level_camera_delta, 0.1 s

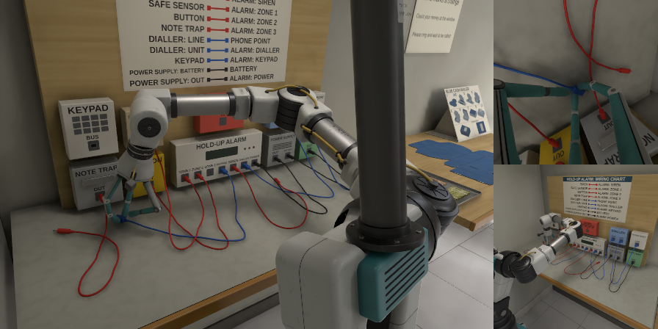R -295 473 742, -32 94 12, -87 -34 35, 16, tips 0 -19 167, 11 4 201, -12 5 201. Base. Camera 495, 2 39 92, 100 -5 0

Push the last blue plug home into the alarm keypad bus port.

R508463493500498500485t500500500i487498496m513497496 B500500500
